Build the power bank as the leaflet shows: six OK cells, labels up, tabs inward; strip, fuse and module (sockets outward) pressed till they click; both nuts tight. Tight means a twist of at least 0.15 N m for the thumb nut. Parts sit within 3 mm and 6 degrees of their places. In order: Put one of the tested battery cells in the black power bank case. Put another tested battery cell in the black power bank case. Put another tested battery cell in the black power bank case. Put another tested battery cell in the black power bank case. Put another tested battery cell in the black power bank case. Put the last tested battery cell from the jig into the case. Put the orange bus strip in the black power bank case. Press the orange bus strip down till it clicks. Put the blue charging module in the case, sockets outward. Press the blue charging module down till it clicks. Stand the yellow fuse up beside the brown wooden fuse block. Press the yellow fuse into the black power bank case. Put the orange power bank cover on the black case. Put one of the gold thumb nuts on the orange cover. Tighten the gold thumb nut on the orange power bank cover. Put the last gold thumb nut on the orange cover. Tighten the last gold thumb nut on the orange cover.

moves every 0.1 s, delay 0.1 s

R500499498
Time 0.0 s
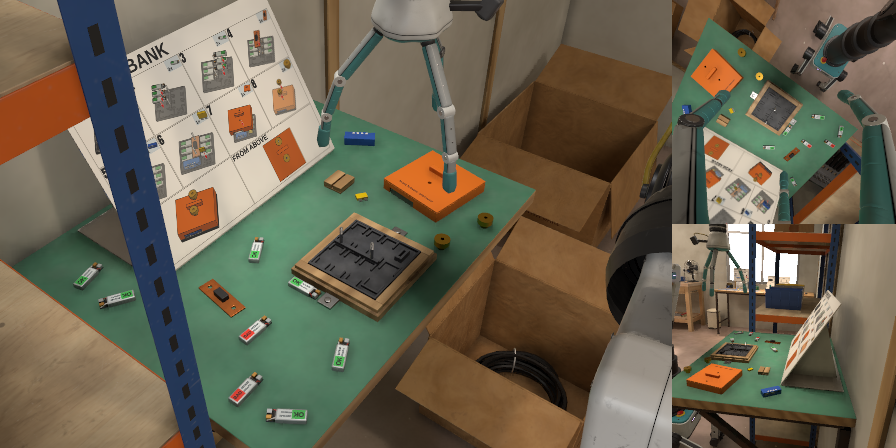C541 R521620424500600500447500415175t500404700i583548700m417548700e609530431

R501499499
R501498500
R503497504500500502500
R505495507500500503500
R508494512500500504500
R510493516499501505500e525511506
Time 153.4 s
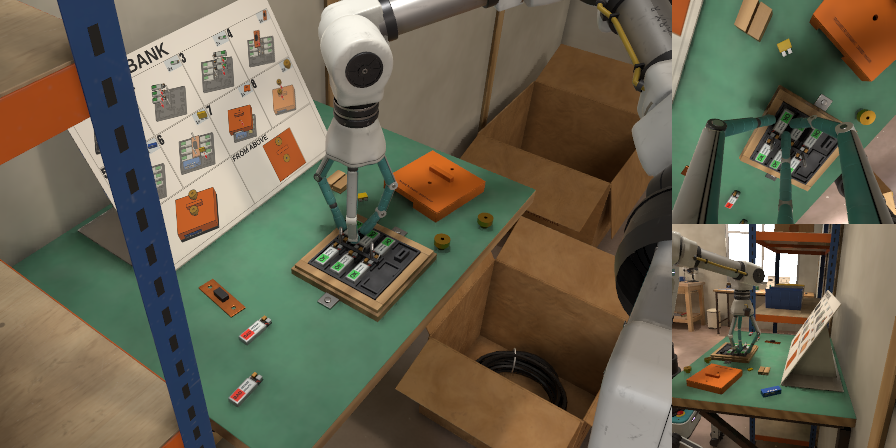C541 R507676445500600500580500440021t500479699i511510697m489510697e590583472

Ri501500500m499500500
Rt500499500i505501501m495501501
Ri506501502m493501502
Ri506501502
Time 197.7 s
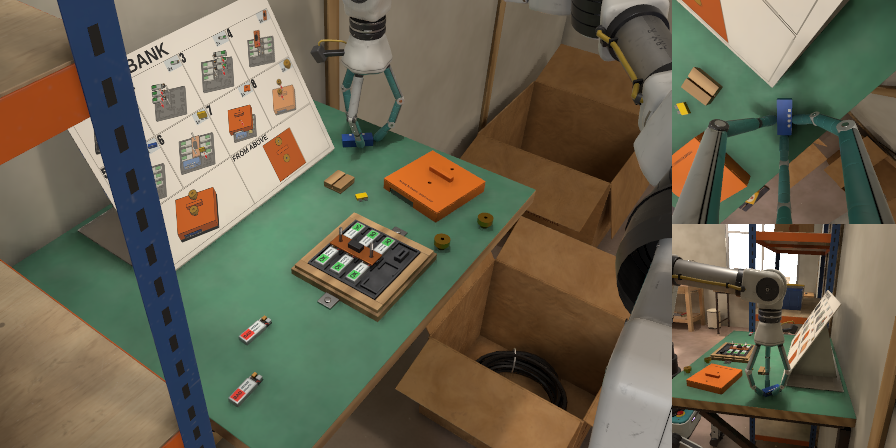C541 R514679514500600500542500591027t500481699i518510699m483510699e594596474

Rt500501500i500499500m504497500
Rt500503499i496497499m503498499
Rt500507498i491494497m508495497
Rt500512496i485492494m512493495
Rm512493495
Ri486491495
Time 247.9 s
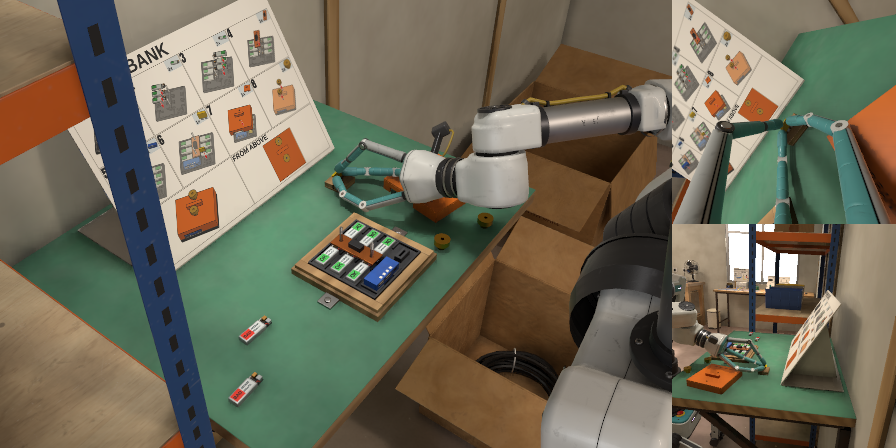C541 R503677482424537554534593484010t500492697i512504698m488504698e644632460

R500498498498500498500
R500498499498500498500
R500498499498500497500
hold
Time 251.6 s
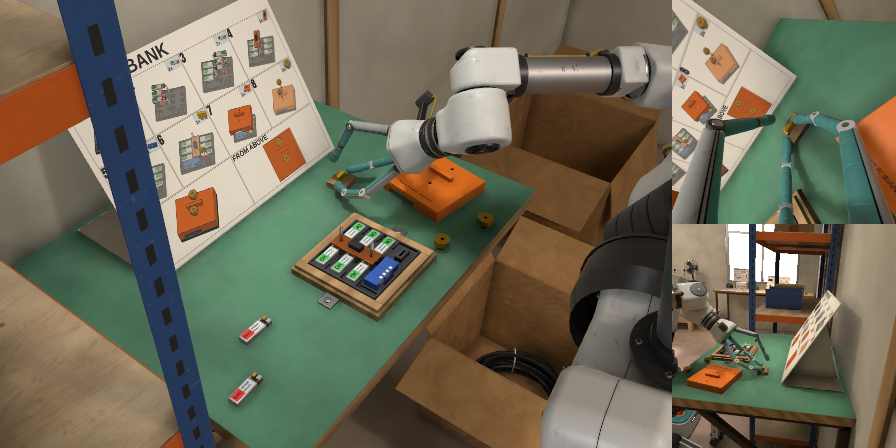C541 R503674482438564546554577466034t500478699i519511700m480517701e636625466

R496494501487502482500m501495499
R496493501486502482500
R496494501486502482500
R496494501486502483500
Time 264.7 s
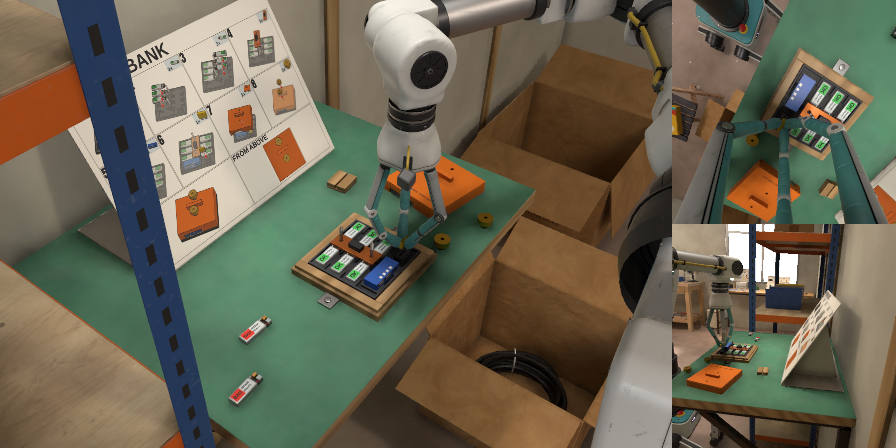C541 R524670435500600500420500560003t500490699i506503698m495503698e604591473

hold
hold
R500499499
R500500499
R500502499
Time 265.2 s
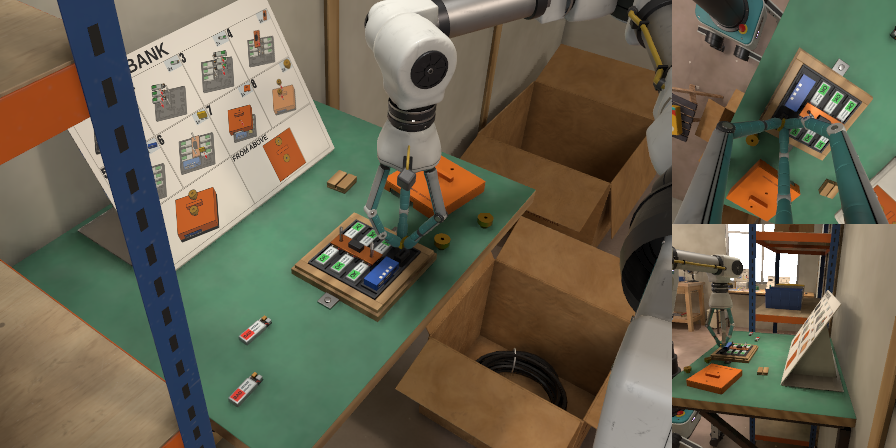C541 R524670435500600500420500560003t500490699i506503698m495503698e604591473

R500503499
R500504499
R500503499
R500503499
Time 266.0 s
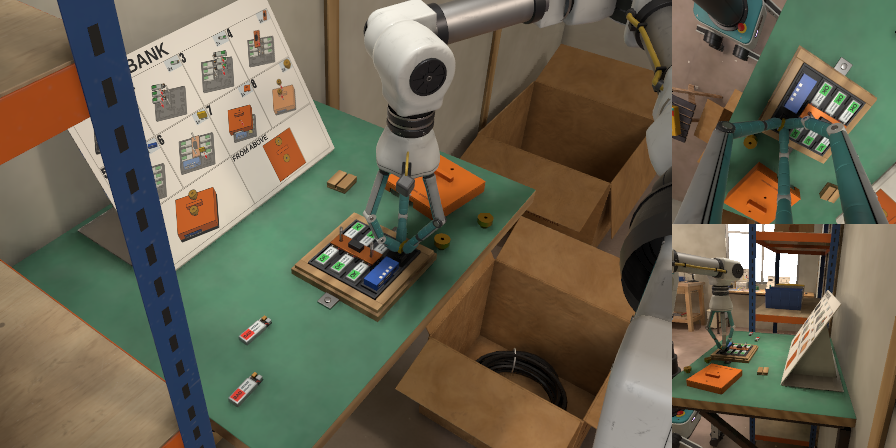C541 R524673435500600500420500560003t500490699i506503698m495503698e604591473

hold
hold
hold
hold
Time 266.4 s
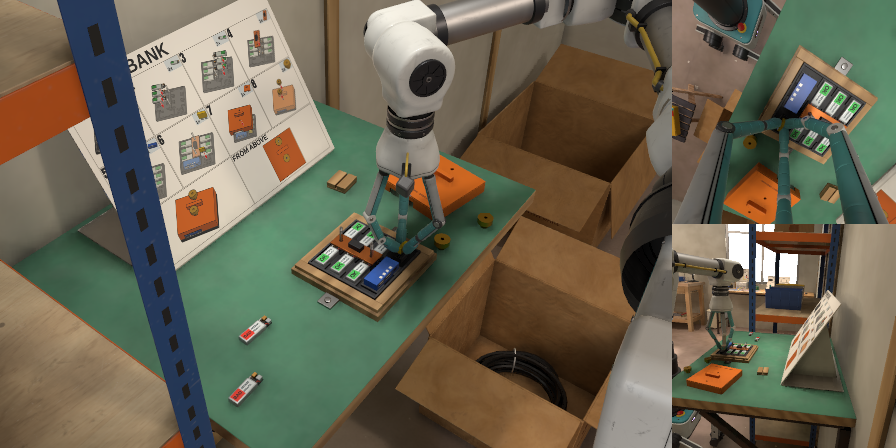C541 R524673435500600500420500560003t500490699i506503698m495503698e604592473

hold
R500500499
R500501498
hold
R500502498
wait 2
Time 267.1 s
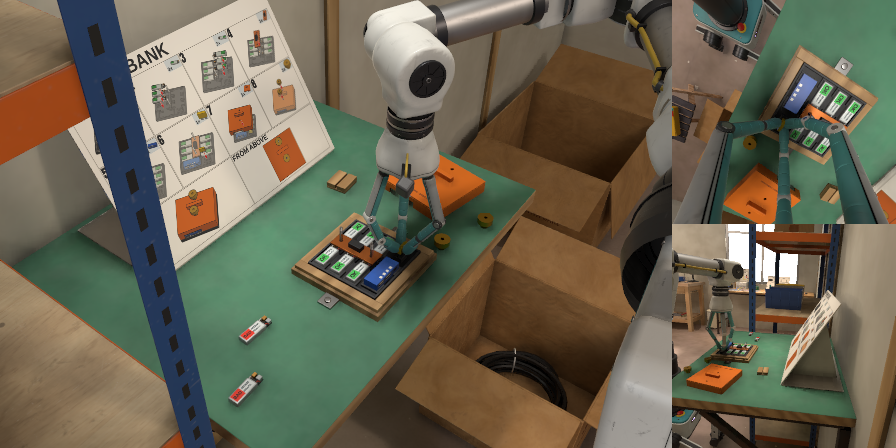C541 R524673435500600500420500560003t500490699i506503698m495503698e603592473

hold
Rt500522491i490487494m512486493
Rt500524490i487485492m515484491
R500502499t500522491i487484492m515483491
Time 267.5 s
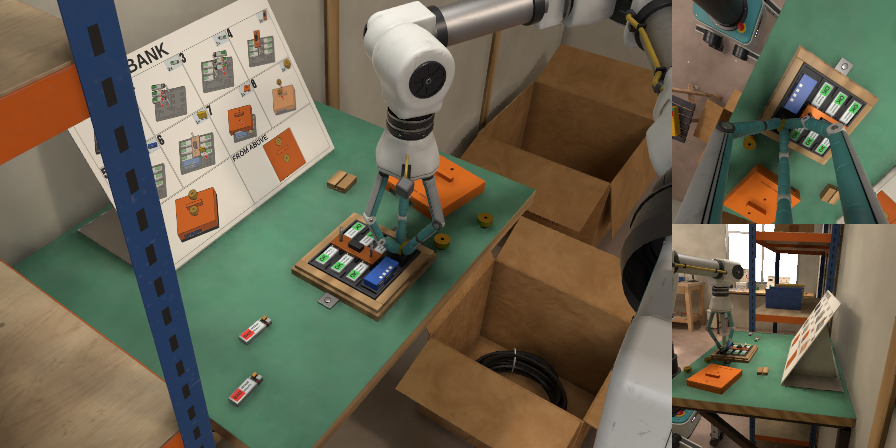C541 R524674435500600500420500560002t500490698i506503698m495503698e603592473

R501502499m514483491
R501503499
R501503499
R500504499
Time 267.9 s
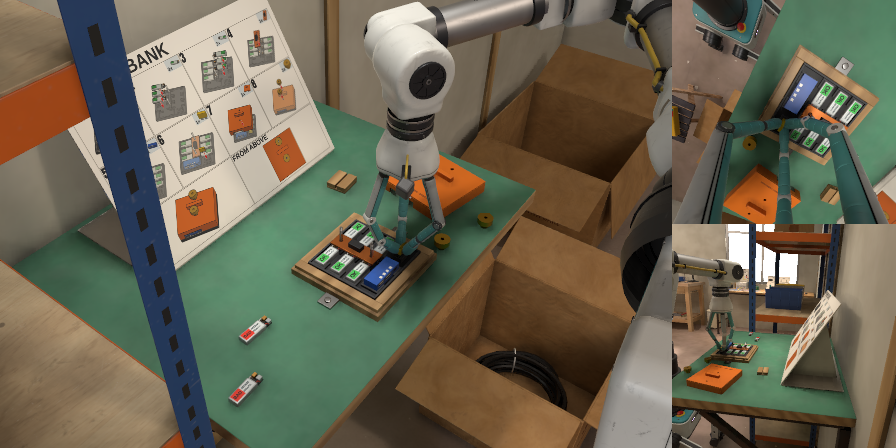C541 R524674435500600500420500560001t500490698i505503698m496503698e603592473

hold
Ri488484493m513483492
R500503499
hold
hold
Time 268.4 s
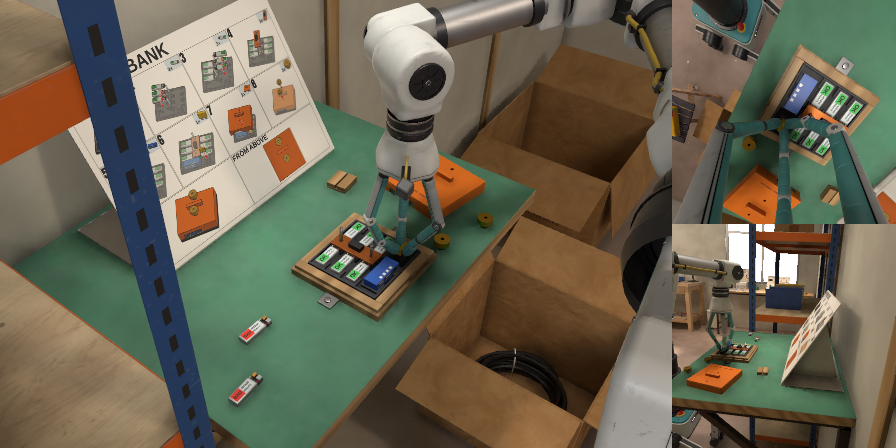C541 R524674435500600500420500560001t500490698i505503698m496503698e603592473

Rt500528487i481480488m519478487
Rt500530486i480479487m521477486
R500503499t500529487
R500504499
R500504499
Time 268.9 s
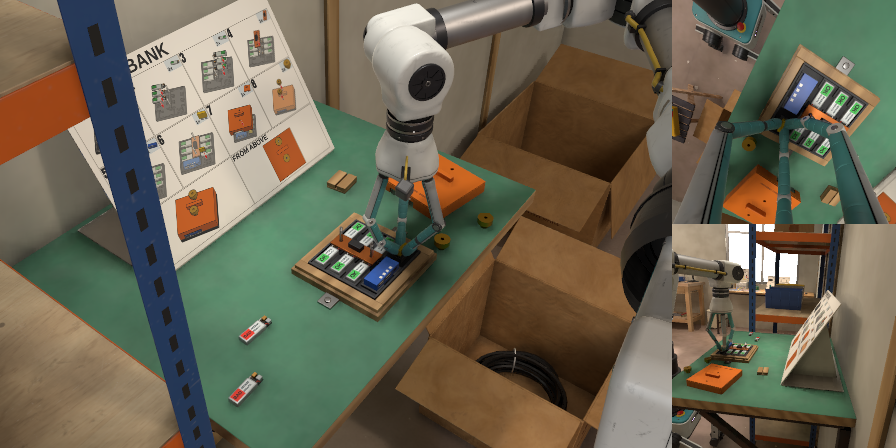C541 R524675435500600500420500560000t500490698i505502698m496503698e603592473

R500505499
hold
R500505499
Ri481479488m520476486
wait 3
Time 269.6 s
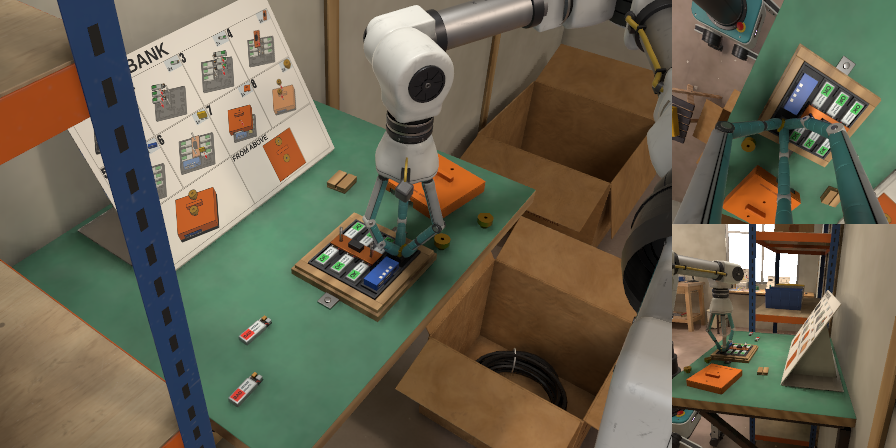C541 R524675435500600500420500560000t500490698i505502697m496502697e603592473

Ri482479488m519476487
hold
R500506499
R500507499
hold
R501508499t500528489i471484484m529484484
hold
R501509499
R500509499
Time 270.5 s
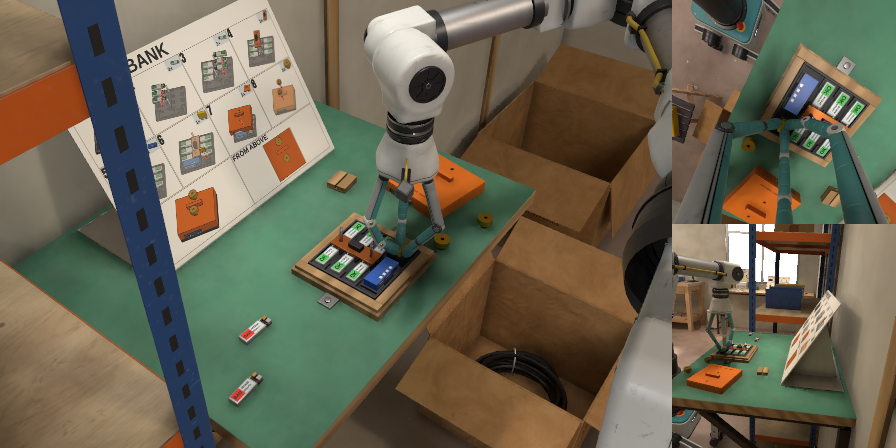C541 R524675435500600500420500560000t500490698i504503697m497503697e603592473

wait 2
R500508499t500524491i475485487m525485487
Rt500522492i478487489m522486489
R500506499t500521493i479488490m521487490
R500504499t500520493i481488491m519488491
R500502499t500519493i482489491
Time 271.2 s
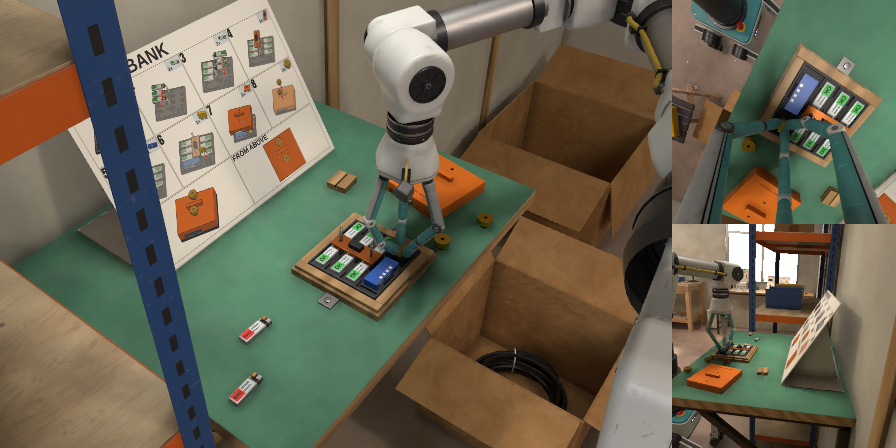C541 R524675435500600500420500560000t500490698i504503697m497503697e603592473

R500500499t500518494i482489492m518489492
R500499499i483490492m517489492
R500498499
R500497499t500517494
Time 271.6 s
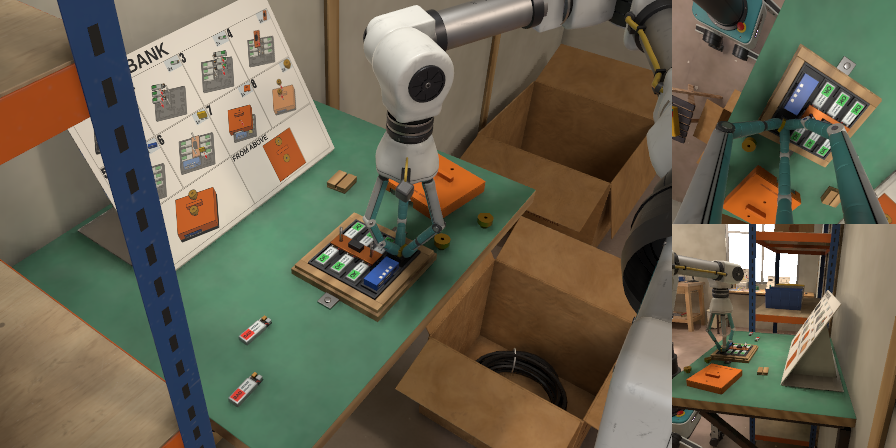C541 R524675435500600500420500560001t500490698i504503697m496503698e603593473

Rm517489492
R500496499i483489492
hold
hold
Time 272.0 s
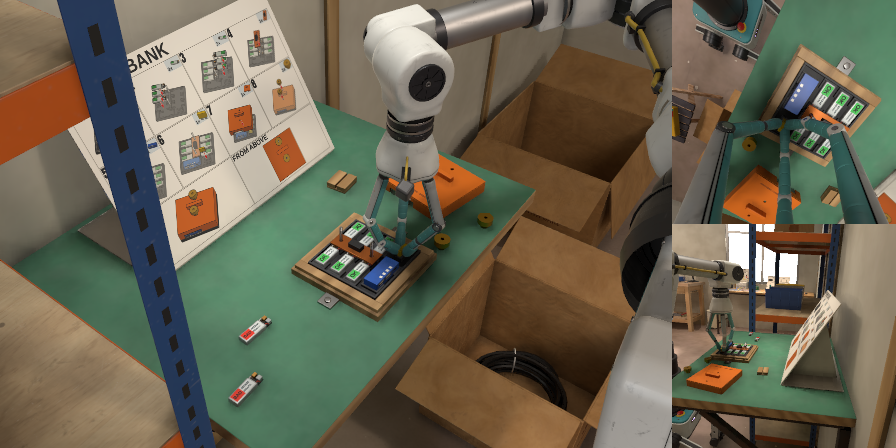C541 R524675435500600500420500560001t500490698i504504698m496504698e603592473

hold
R500498499i484489492m516489492
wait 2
R500499499
R500500499
hold
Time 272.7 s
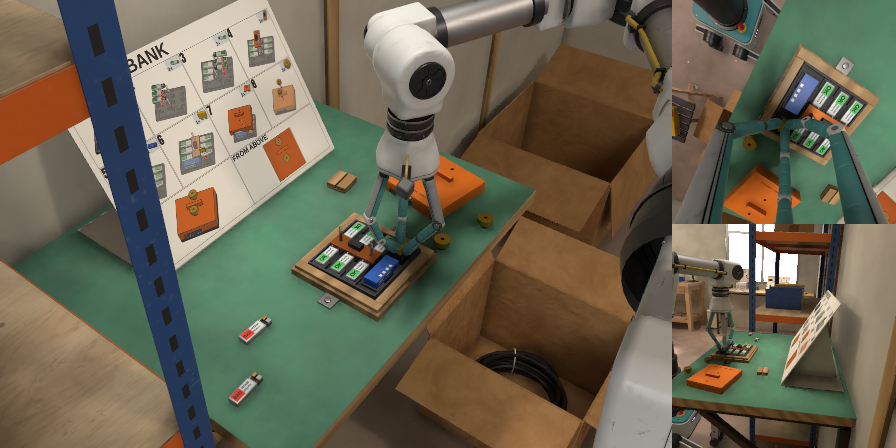C541 R524674435500600500420500560001t500490698i505504698m496504698e604592473

R500501499
hold
R500501499
hold
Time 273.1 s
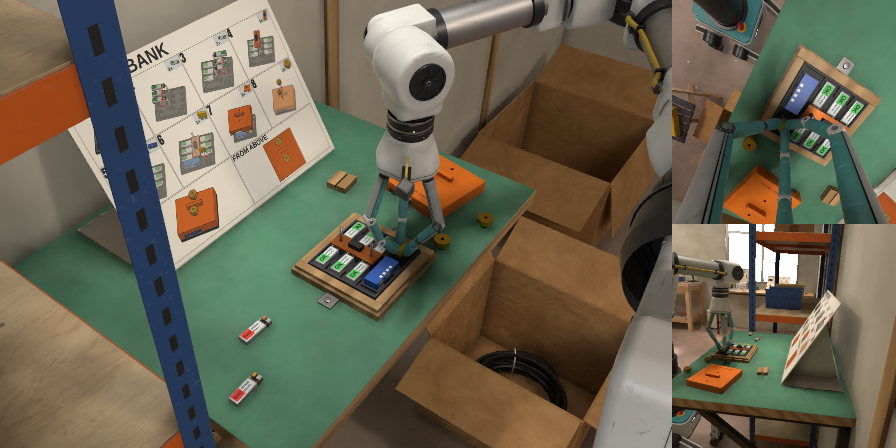C541 R524675435500600500420500560001t500490698i505504698m496504698e604592473

hold
R500500499
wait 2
Rt500509497i492495496m508494496
Rt500499500i500500501m500500501
Ri501500500m499500500
Rt500499500i501501500m499501500
Rt500499500i502501500m498501500
Rt500499500i502501500m498501500
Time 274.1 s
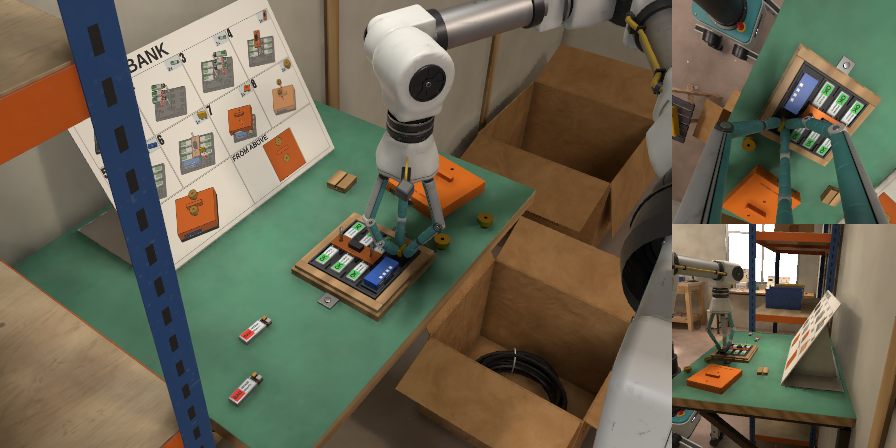C541 R524675435500600500420500560006t500487699i507505698m495505698e604593473

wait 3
Rt500501500
hold
Ri502501501
hold
Ri503501501
hold
R500498499t500496500i509505501m493503500
R500497499t500489500i517509502m487506501
R500494499t500484500i524513501m483508501
R500491499t500483501i528517501m483509501
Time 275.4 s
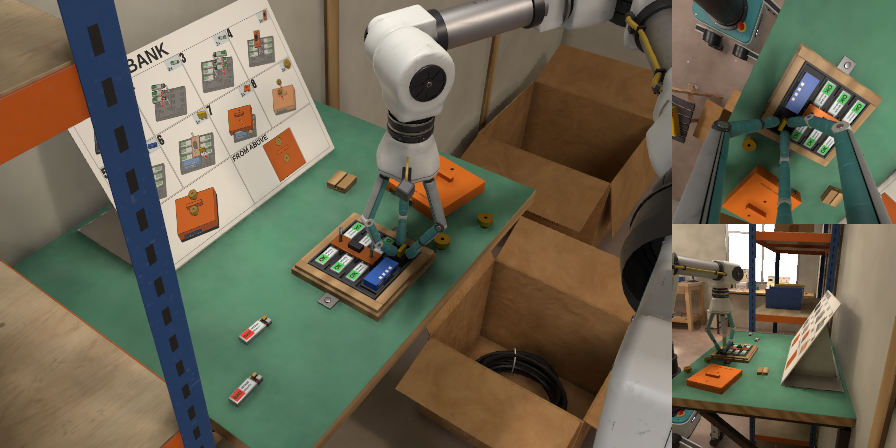C541 R524675435500600500420500560014t500485699i510506698m489507698e604593473

R500487500t500483500i528519499m484509500
R500483502t500483500i531521498m485509500
R503480506t500483500i525519497m485509500
R507479510t500483500i513510499m485509500
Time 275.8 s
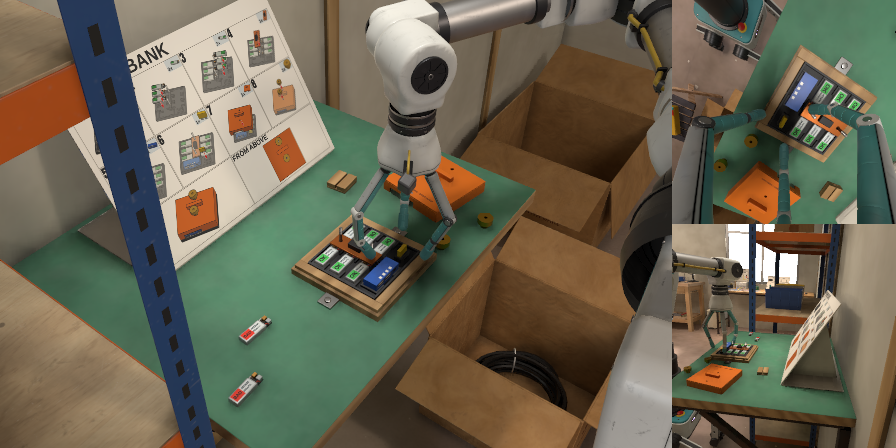C541 R525672435500600500420500560071t500462699i544523698m468519699e604592473

R510481515500504500500t500484500i502501502m485509500
R511485519500511500500t500484500i499498503m485508500
R511491522500517499500t500484500i504501502m485508500
R511495524500521499500t500484500i510505501m485508500
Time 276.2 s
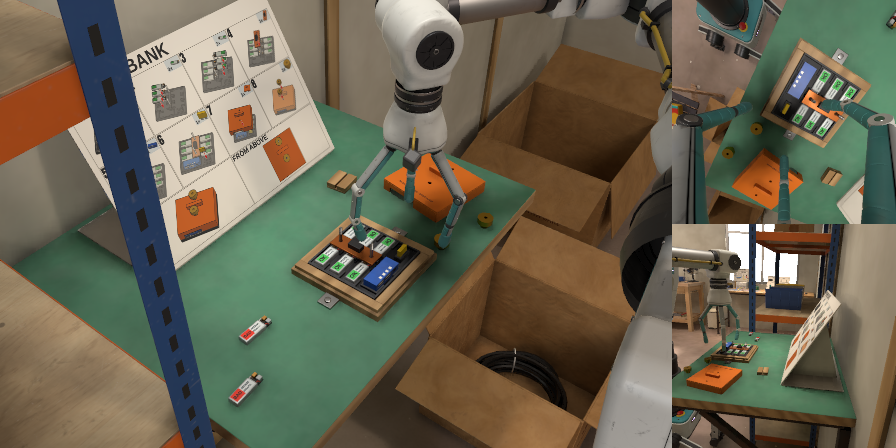C541 R527666440499600500422500563118t500436700i560535698m446532700e609592472

R511497525500524500500t500485500i512507500m486508500
R511497525501525500500
R511498525501525500500
R511498525501524500500
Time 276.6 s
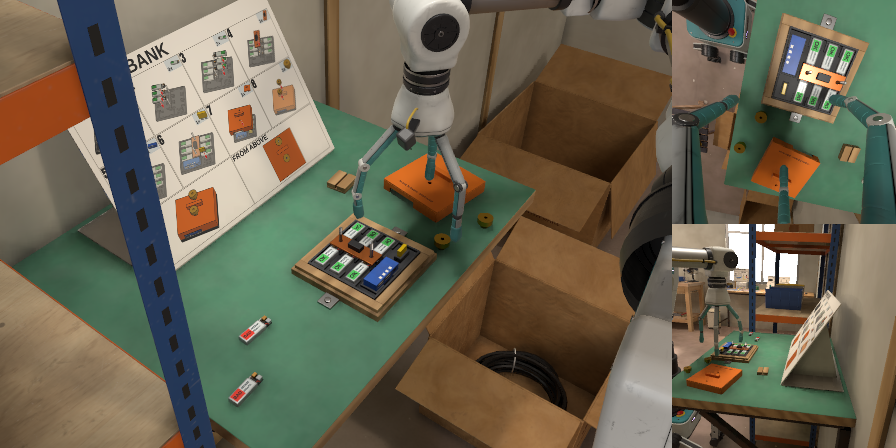C541 R530665447500600499437500578152t500418700i572541699m429541700e616594472

R512499525500524500500
R512499525500525500500
R512500526500525500500
R511500526501525500500
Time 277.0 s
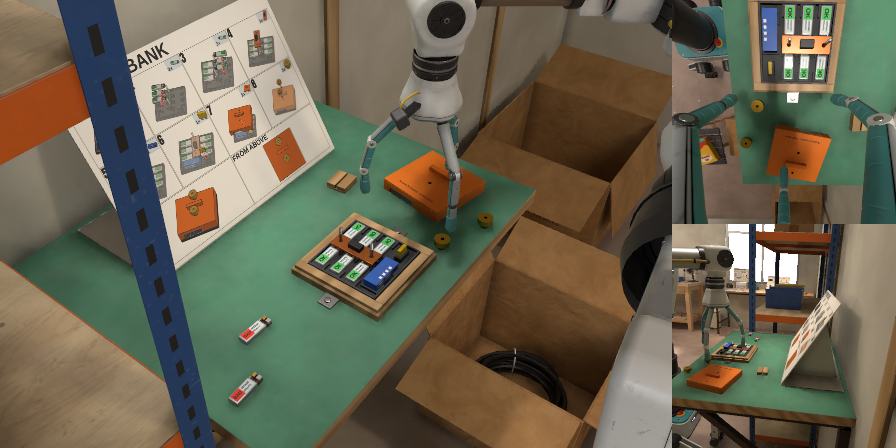C541 R533665455500600500460500592156t500416700i573542699m427542700e621596470

R511500526501525499500
R511500525501525499500
R511500525500525500500
R510500525500524500500
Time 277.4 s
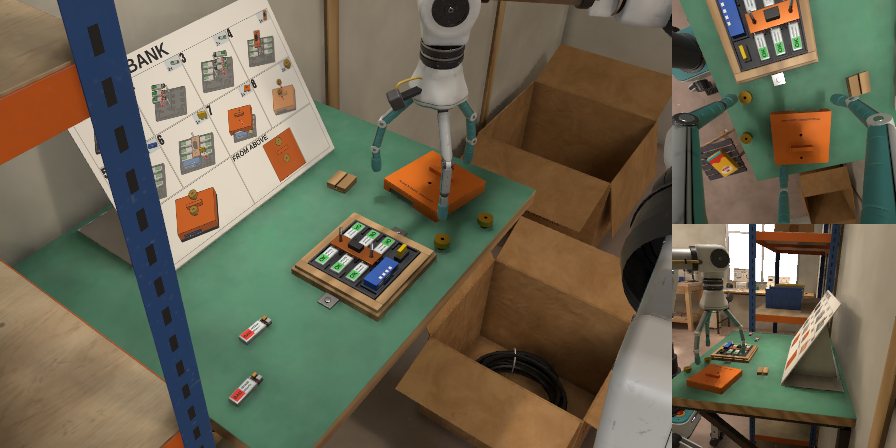C541 R537665465500600500490500599156t500416700i573542699m427542700e626598469

R510499525500524500500
R510499525501524500500
R510501522501522500500
R508503517501517500500
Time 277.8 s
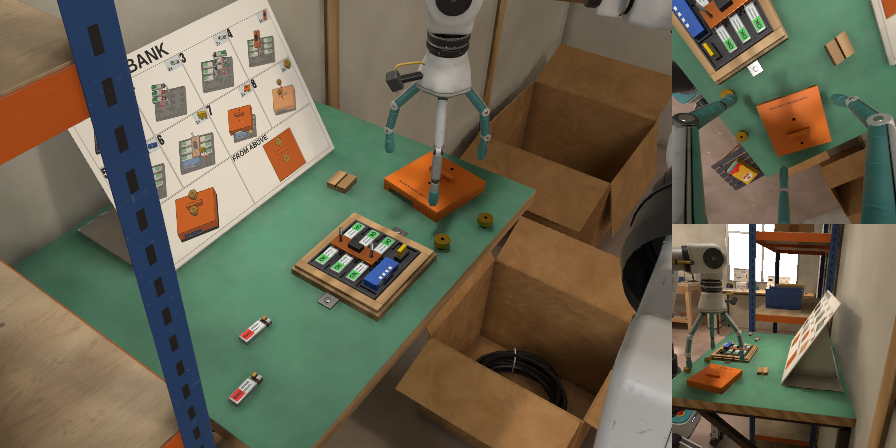C541 R540665473500600499517501599156t500416700i573542699m427542700e629599468

R506506510
R503508505500505500500
R502510501
R501509499
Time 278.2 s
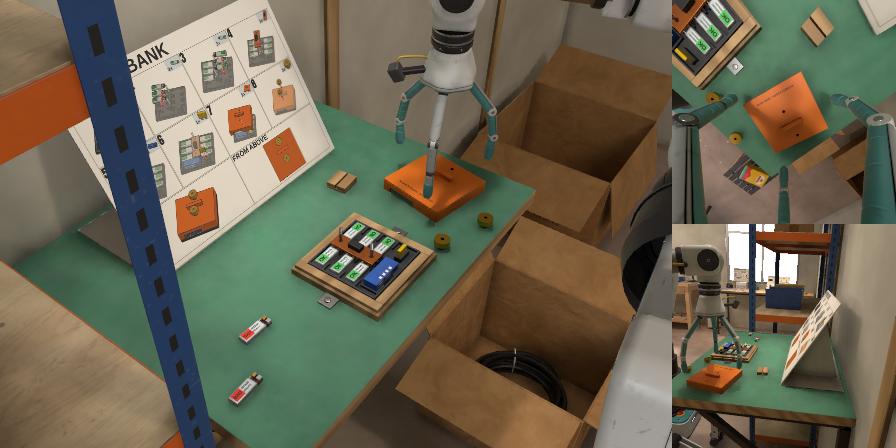C541 R543667478500600500531500595156t500416700i573542699m427542700e631600467

R501508498
R501505498
R500503499
R500501499
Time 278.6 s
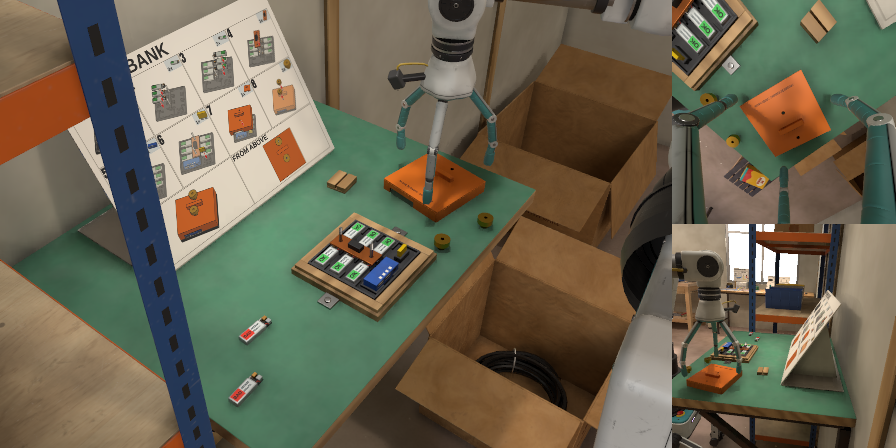C541 R543670478500600500532500595156t500416700i573542699m427542700e631601467

hold
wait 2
R500500498
R500501498
R500504498
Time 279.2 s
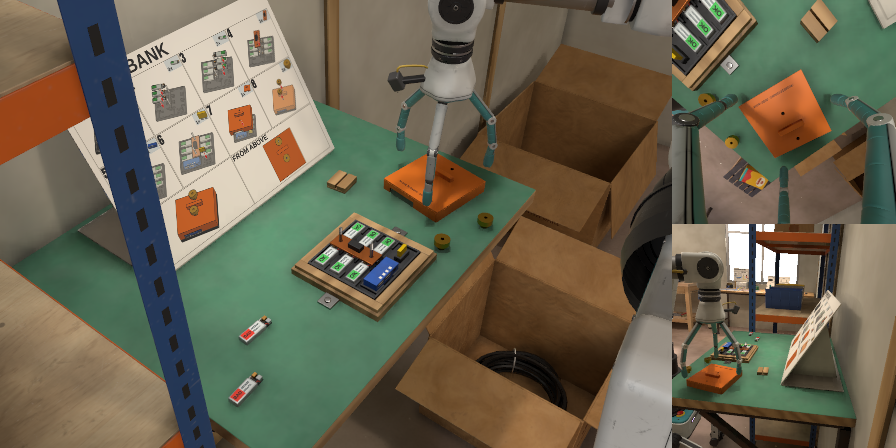C541 R543671478500600500532500595156t500416700i573542699m427542700e631601467

R500507499
R500511499
R500513499
R500513498
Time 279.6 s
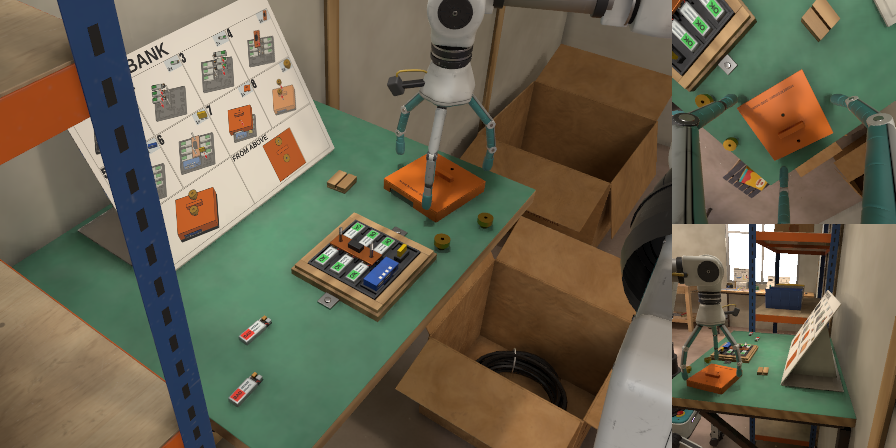C541 R543673478500600500532500595156t500416700i573542699m427542700e631601467

R500512498
R500509498
R500506498
hold
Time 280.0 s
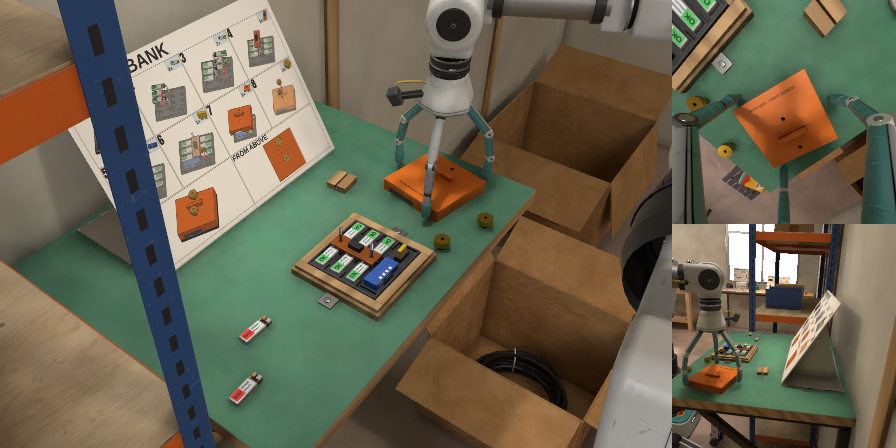C541 R543678478500600500532500595156t500416700i573542699m427542700e631602467

R500501498
hold
hold
hold
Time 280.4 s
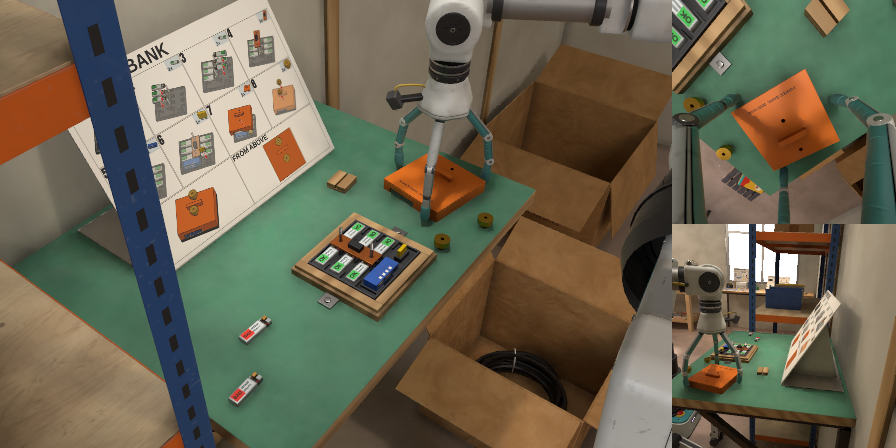C541 R542679478500600500532500595156t500416700i573542699m427542700e631602467

Rt500503500i497498500m502499500
Rt500508500i492495500m507496500
Rt500512500i489494500m510495500
Rt500511500i489494500m510495500
Rt500512500i489494500m510494500
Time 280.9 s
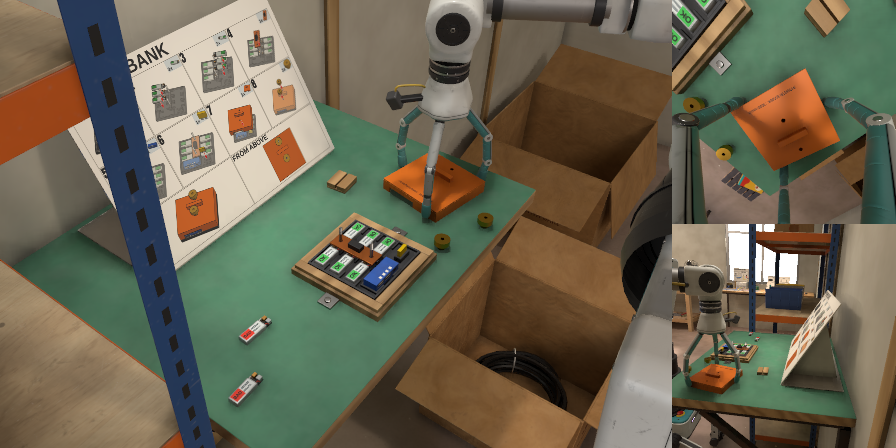C541 R542679478500600500532500595136t500426700i563537699m435539700e631602467

Rt500503501i495497501m505495501
Rt500508501i489493502m513490502
Rt500514502i482489502m520486503
Rt500515501i483491501
Rm519487502
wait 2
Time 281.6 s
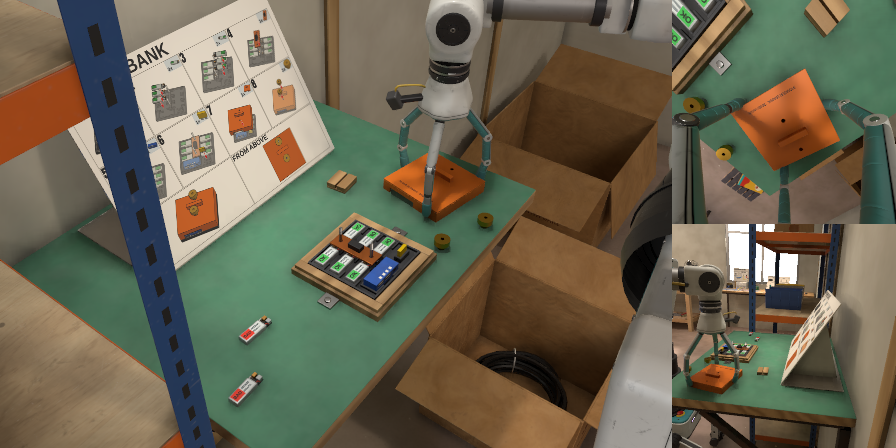C541 R542679478500600500532500595131t500428700i560535700m436538700e631602467

R500498499
R500497499
R501495499
R501492499m519486501
R500488497
R498483496
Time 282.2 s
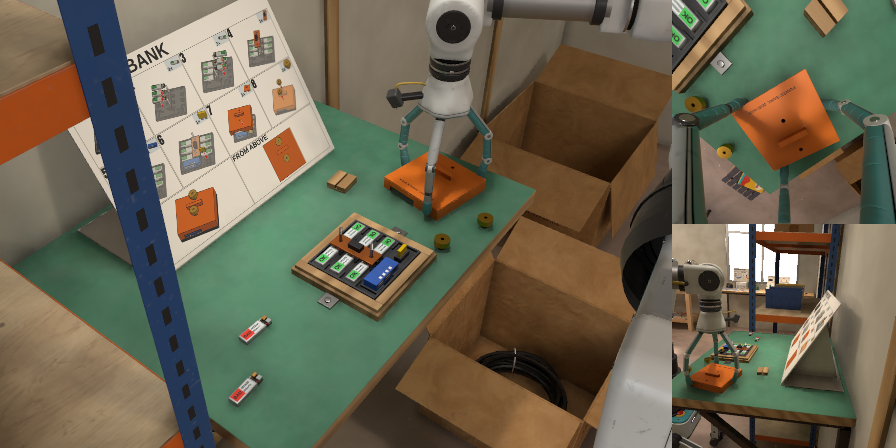C541 R543678478500600500532500595131t500428700i560535700m436538700e631602467

R496477493
R495471491m518485501
R494469489
R493469487500499500500
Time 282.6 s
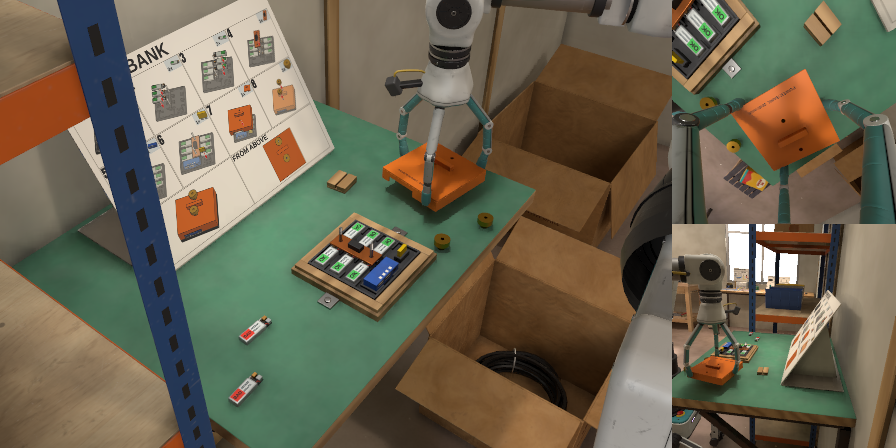C541 R541671476500600500531500595131t500428700i559535700m435537700e630601468

R491474485500494500500
R490481483500487500500
R488488481500481500500
R488494480500477499500
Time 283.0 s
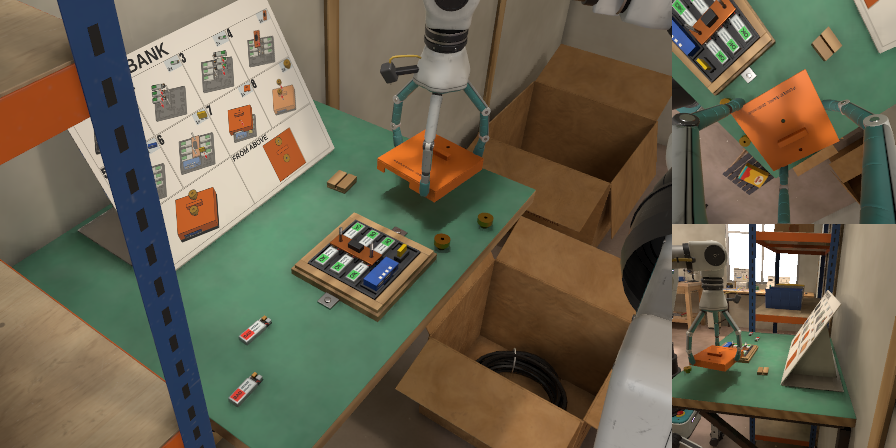C541 R539663472500600500524500597131t500428700i559535700m435537700e627599469

R488497479500476500500
R487498479500475500500
R487498479500475500500
R487498479500475500500e488494504
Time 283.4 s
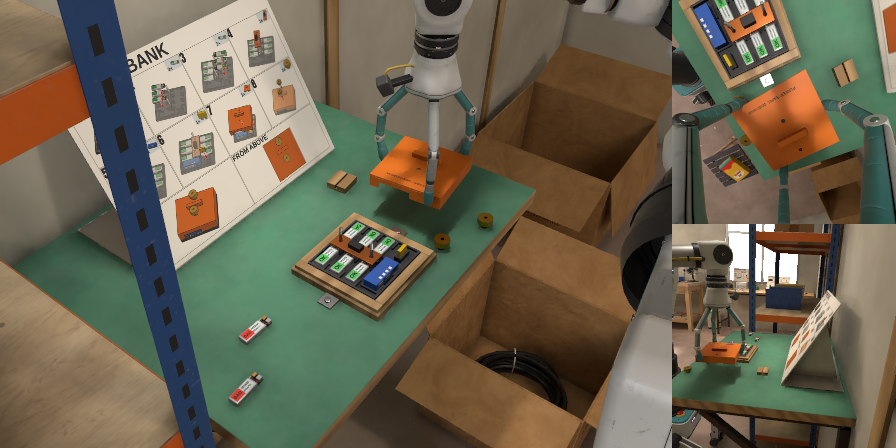C541 R535663466500600500498500600131t500428700i559535700m435537700e623598470

R486499479500475500500e487493504
R486498479500476500500
R487498479500476500500
R487498480500476501500
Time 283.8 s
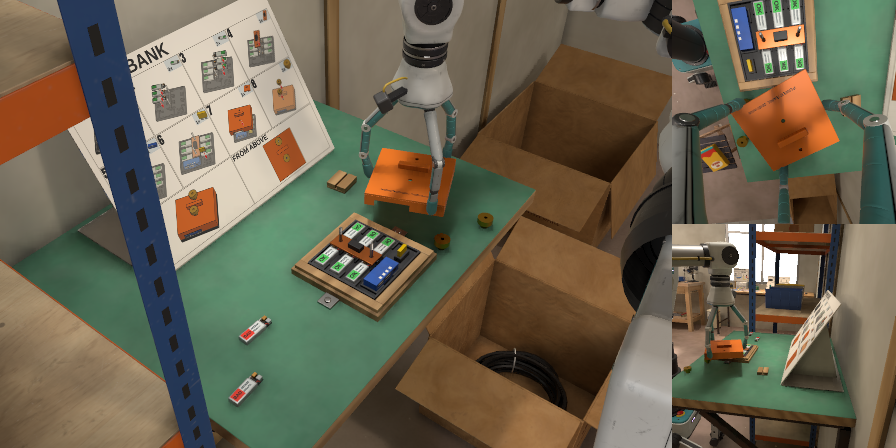C541 R530663460500600500471500596131t500428700i559535700m435537700e618596471

R487499480500475501500t499514501i486491501
R488499480500475500500
R487499479500475500500
R487499479500475500500t499515502i486492501
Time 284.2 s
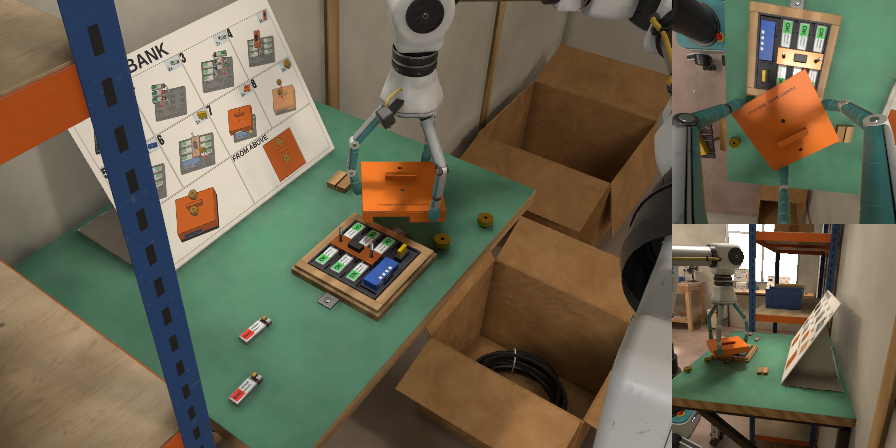C541 R527663455500600500450500586131t500428699i559535700m435537700e613595472

R487499479500476500500t499515502
R487498480500476500500t499515501i487492501e484495502
R487498480500476500500t499515501e483493501
R487498479500475500500t499515501
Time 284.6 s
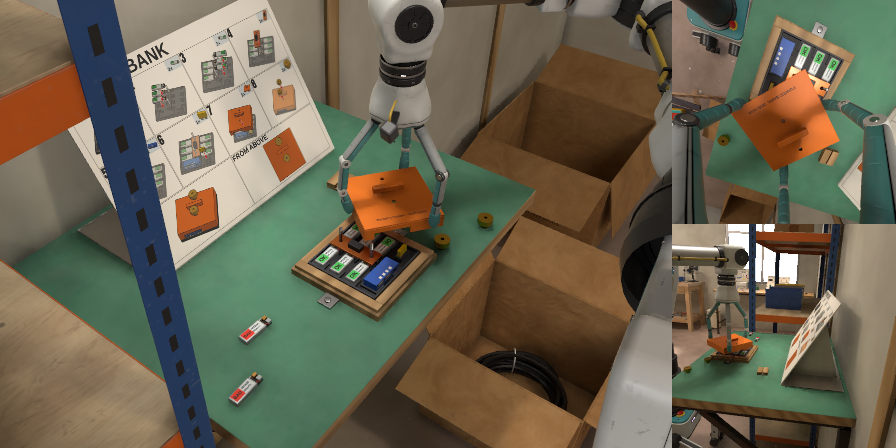C541 R522663448500600500426500568131t500428700i559535700m435537700e607594473

R487498478500475500500t499514501
R486499478500475500500t499514501
R486498479500475501500t499514501
R486498480500475501500t499515501
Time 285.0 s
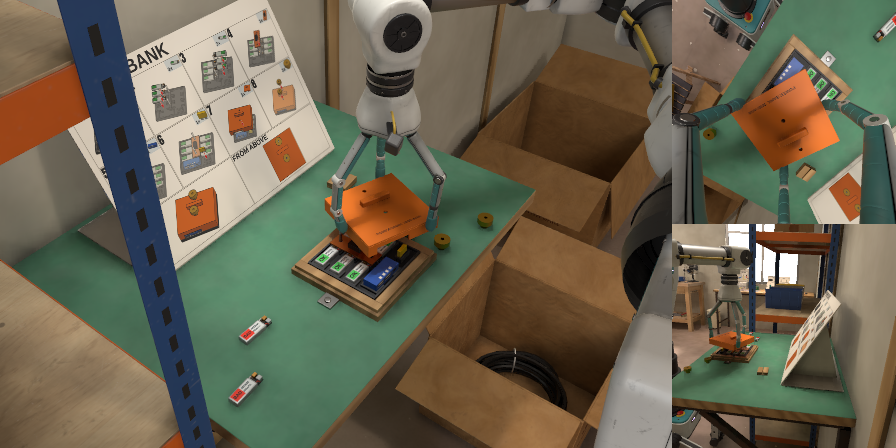C541 R517663442500600500411500545131t500428700i559535700m435537700e601592473

R487499481500476500500t499515501i488492501
R488500482500477500500t499515501
R490502486500482500500t498514501i488493501
R493505489500488500500t498514501
